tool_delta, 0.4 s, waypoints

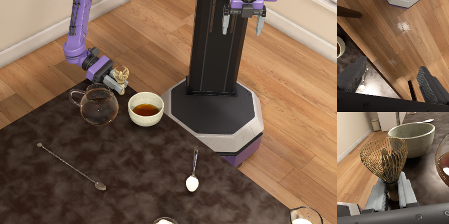R -100 1364 1407, 81 31 -49, -52 0 -86, 22. L 276 1070 1374, 0 100 0, 100 0 0, 94. Camera 1398, 3 73 69, 100 -5 0

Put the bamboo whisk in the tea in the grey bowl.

R519500494500500500478 L500500500
